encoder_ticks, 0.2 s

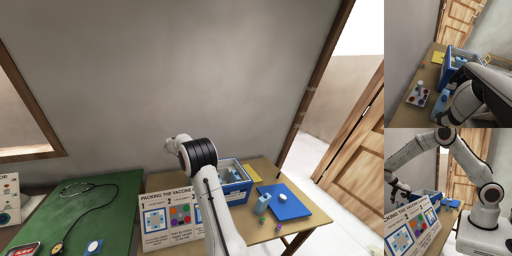R joints -6 38 86 -66 82 120, 700 -97 201, 24 -10 -97, -37 -93 0, 70, tips 21 4 177, 21 129 178, 9 62 105, -14 57 93, -30 55 85. Torso joints 525. Base. Camera 30 130 900, 84 -26 -47, -30 -96 0
1985,2483,3029,1298,2976,3410,70,21,4,177,21,129,178,9,62,105,-14,57,93,-30,55,85,525,0,0,2048

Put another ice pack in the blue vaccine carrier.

1985,2494,3032,1299,2963,3430,70,21,3,177,21,129,178,9,62,105,-14,57,93,-30,56,84,525,0,0,2048
